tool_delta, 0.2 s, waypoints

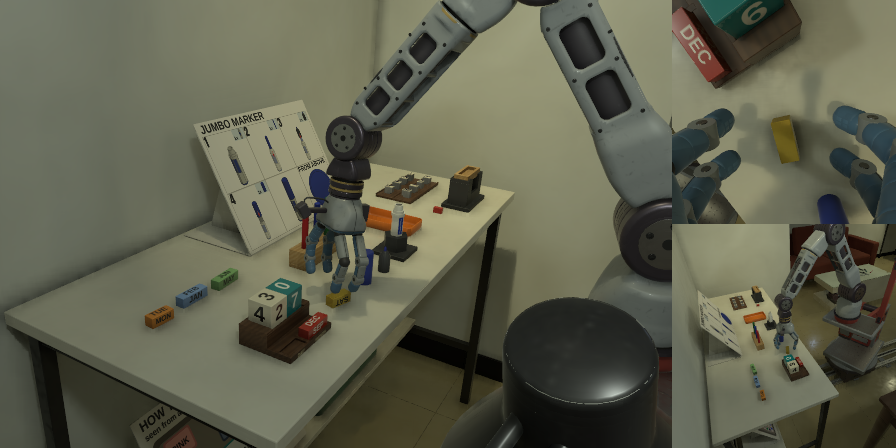R 17 475 938, -10 99 -12, -50 5 86, 73, tips 19 -45 146, 18 45 147, -18 45 147, -18 -44 146. Base. Camera 536, 2 37 93, 100 -5 0

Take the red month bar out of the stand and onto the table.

R506492498490510514499t500500500i500499500m500499500r500500500 B500500500
